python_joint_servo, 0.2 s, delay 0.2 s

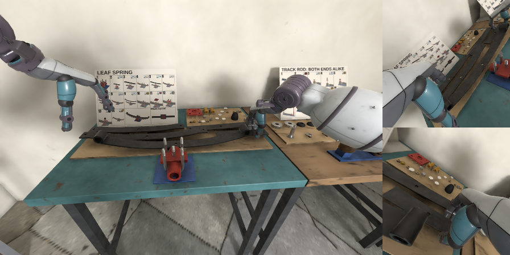R joints 107 60 -63 103 60 -73 40, 825 -338 36, 0 0 -100, 100 1 0, 39, tips 21 28 153, 29 87 155, 5 88 154. L joints 113 63 -49 116 81 -86 24, 698 276 204, 0 0 -100, -91 41 0, 119, tips 21 14 152, 30 -130 154, 6 -130 154. Torso joints 281. Base. Head -4 31. Camera 268 -6 403, 85 -6 -52, -7 -100 0
right.servo_j([1.875, 1.052, -1.100, 1.800, 1.046, -1.281, 0.702])
right.gripper.move(0.039)
right.move_thumb(0.021, 0.028, 0.153)
right.move_index(0.029, 0.087, 0.155)
right.move_middle(0.005, 0.088, 0.154)
left.servo_j([1.973, 1.098, -0.851, 2.016, 1.419, -1.496, 0.425])
left.gripper.move(0.119)
left.move_thumb(0.021, 0.014, 0.152)
left.move_index(0.030, -0.130, 0.154)
left.move_middle(0.006, -0.130, 0.154)
torso.move(0.281)
base.move(0.000, 0.000, 0.000)
head.move(-0.070, 0.542)

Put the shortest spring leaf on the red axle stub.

right.servo_j([1.867, 1.076, -1.090, 1.795, 1.062, -1.270, 0.676])
right.gripper.move(0.024)
right.move_thumb(0.025, 0.057, 0.144)
right.move_index(0.029, 0.065, 0.149)
right.move_middle(0.006, 0.078, 0.151)
